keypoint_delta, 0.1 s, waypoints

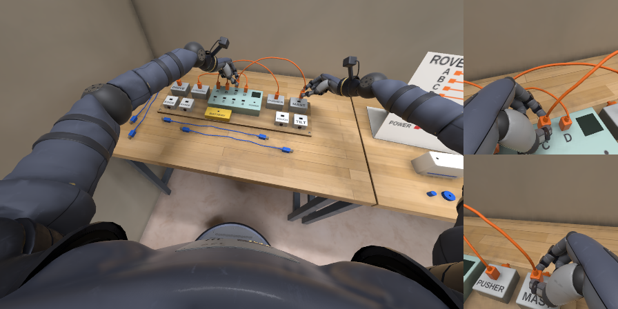R 299 442 559, -69 71 14, 20 0 98, 3, tips 15 35 124, 16 60 125, 7 45 63, -10 43 56, -22 42 51. L 21 438 629, 57 81 -11, -20 0 -98, 3, tips 15 -34 123, 16 -60 125, 6 -45 63, -10 -43 55, -22 -42 51. Base. Camera 1298, 0 86 51, 100 0 0

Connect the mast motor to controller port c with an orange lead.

R501500500499500504498500495t502515495i502485495m500500500r500500499l501499501 L499501501502499501500499492t502487496i502514495r500500500l501501501 B500500500
